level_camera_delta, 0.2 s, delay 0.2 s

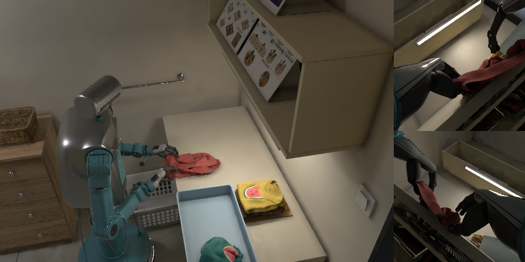R -170 1350 1421, 75 44 49, 37 -90 24, 39, tips 15 18 125, 21 73 125, 4 73 125. L -166 1346 1558, 82 56 -10, -56 83 7, 1, tips 16 -42 123, 21 -58 125, 4 -58 125. Base. Camera 1378, -2 60 80, 100 3 0

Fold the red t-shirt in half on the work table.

R488502499504500493499t500501499i500500500m500500500 L500500500500500500499t500489496i500510496m501504498
